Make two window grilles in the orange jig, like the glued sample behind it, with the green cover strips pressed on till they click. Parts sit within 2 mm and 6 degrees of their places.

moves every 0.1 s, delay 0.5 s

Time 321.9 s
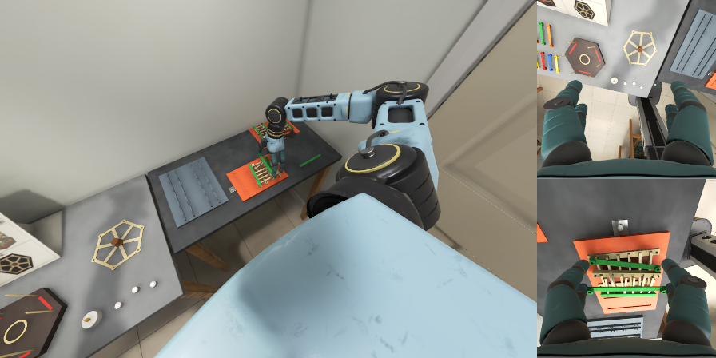C557 R501636363490599490548496412095t519443633i519554633m481566630r481434630e572556335 L370557269500600500569500573112t519566631i519434631m481434631r481566631e389534201 E453557

R440495475523466484500t500501500i500498500m500488503r500511503
R440494474526465485500m500494501r500505501
R441494472528465486500t500496498i500507498m500505498r500495498
R442494471530464489500t500500499i500501499m500500499r500500499
R443495470530465491500t500497499i500505498m500505498r500496498e435502486
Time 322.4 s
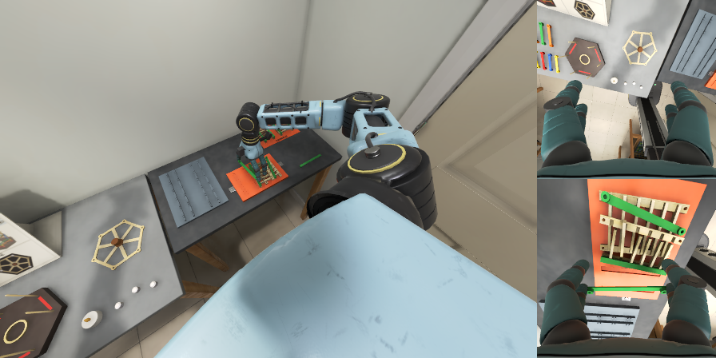C557 R482635356499600497568499427095t519443633i519554633m481565630r481435630e556565339 L370557269500600500569500573112t519566631i519434631m481434631r481566631e389534201 E453557

R444496470531465494500r500497499
R446497470531465497500i500503499r500497499
R451498472531464500500
R457500473531464503500
R467503477530464506500
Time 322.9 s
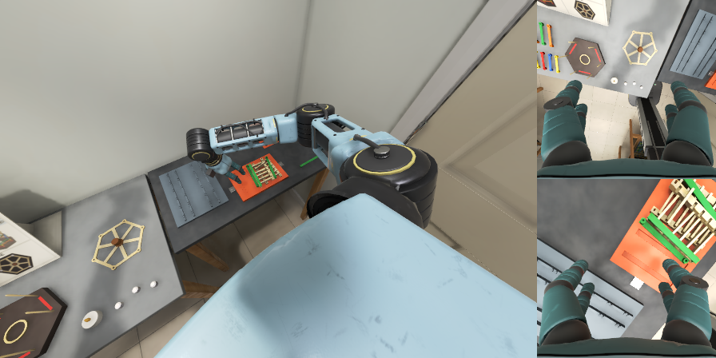C557 R460634347512594532594500465099t519442632i519557633m481557632r481443632e529571339 L370557269500600500569500573112t519566631i519434631m481434631r481566631e389534201 E453557

R476507480529465508500
R486511486526469510500
R494516490522474510500
R499517494516481508500
R501517497510488506500
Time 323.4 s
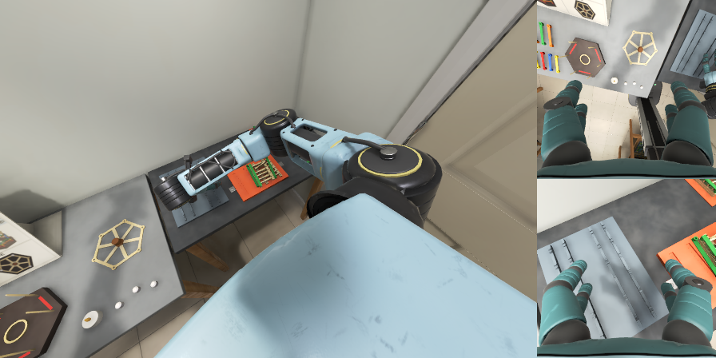C557 R439632337492572569599500512102t519440631i519559631m481559631r481441631e509572333 L370557269500600500569500573112t519566631i519434631m481434631r481566631e390534201 E453557

R501513499
R501510500
R501506500
hold
hold
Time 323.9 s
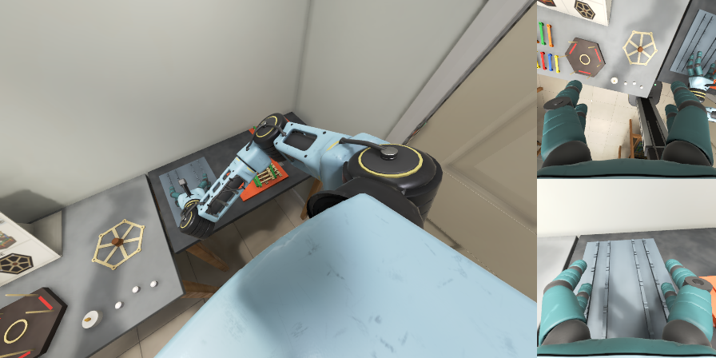C557 R431635332456542579587500549103t519440631i519559631m481559631r481441631e507574330 L370557269500600500569500573112t519566631i519434631m481434631r481566631e389534201 E453557

R502500500
hold
hold
hold
hold
